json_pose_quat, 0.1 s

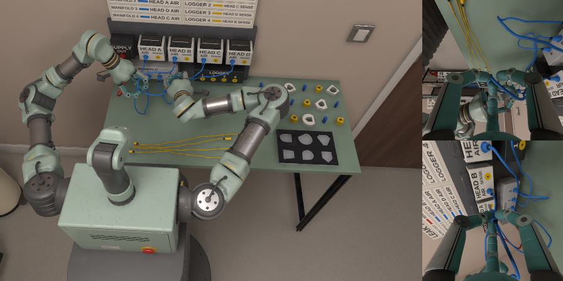R 572 -80 1091, 91 23 -35, -42 54 -73, 8, tips 0 -10 146, 12 7 146, -11 6 146. L 499 43 1094, 0 -50 -86, 85 45 -26, 11, tips 0 16 139, 11 -7 138, -9 -5 138. Base. Camera -296 -199 2035, 53 -2 -85, 4 -100 5
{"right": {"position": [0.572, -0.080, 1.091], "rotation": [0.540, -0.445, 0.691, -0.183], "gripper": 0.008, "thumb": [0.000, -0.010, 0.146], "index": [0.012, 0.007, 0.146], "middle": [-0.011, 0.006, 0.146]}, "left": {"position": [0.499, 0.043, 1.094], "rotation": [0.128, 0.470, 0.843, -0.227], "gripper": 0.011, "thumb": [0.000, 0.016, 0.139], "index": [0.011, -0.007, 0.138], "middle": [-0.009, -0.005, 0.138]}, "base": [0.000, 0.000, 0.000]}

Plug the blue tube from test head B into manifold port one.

{"right": {"position": [0.574, -0.083, 1.094], "rotation": [0.527, -0.479, 0.661, -0.235], "gripper": 0.000, "thumb": [0.000, 0.003, 0.139], "index": [-0.007, -0.003, 0.134], "middle": [0.008, -0.003, 0.134]}, "left": {"position": [0.500, 0.044, 1.097], "rotation": [0.130, 0.479, 0.838, -0.225], "gripper": 0.075, "thumb": [0.000, 0.046, 0.146], "index": [0.040, -0.024, 0.146], "middle": [-0.039, -0.023, 0.146]}}
